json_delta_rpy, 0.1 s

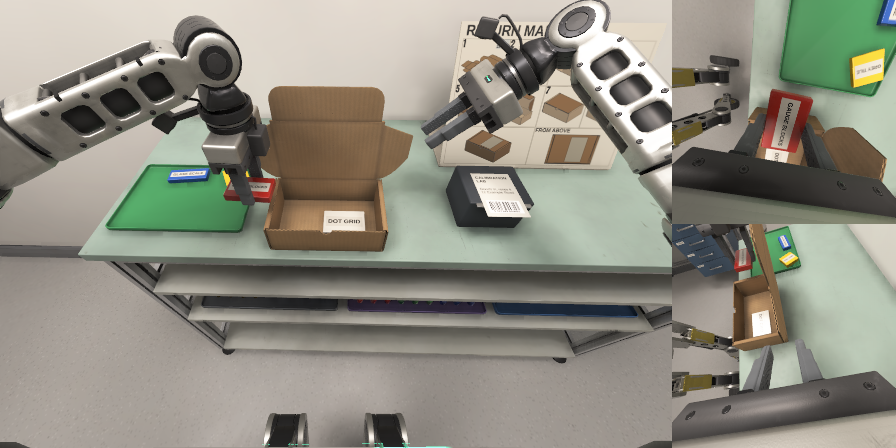R 533 -168 172, 2 71 -71, 100 -3 0, 32. L 461 147 114, -1 0 -100, 100 -8 -1, 49. Base. Head 0 52. Camera 116 0 444, 62 0 -78, 0 -100 0

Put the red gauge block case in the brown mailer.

{"left": {"position": {"x": 0.1, "y": -28.0, "z": 1.5}, "rotation": {"roll": 0.1, "pitch": -0.2, "yaw": 0.7}, "grip": 0.36}}
